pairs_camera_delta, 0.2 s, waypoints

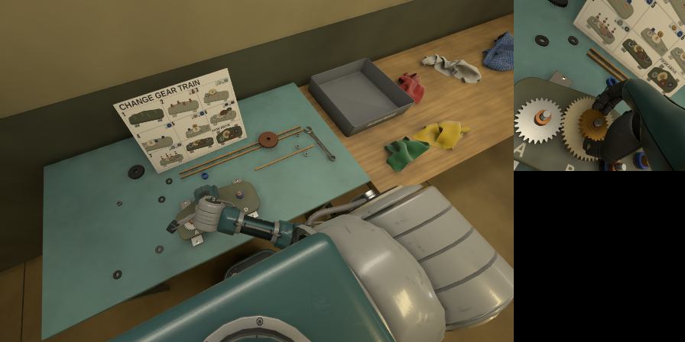R -181 125 724, 0 47 88, -43 -80 42, 44, tips 15 16 124, 25 75 125, 6 75 125, -10 42 56, -22 42 51. Base. Camera 1615, 0 -45 -90

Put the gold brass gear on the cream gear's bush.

position x=+0 y=-1 z=-1 grip=+4 thumb thumb_x=+0 thumb_y=-1 thumb_z=+0 index index_x=+0 index_y=+3 index_z=+0 middle middle_x=+0 middle_y=+3 middle_z=+0 ring ring_x=+0 ring_y=+0 ring_z=+0 little little_x=+1 little_y=-1 little_z=+1 | base forward=+0 left=+0 turn_left=+0.0
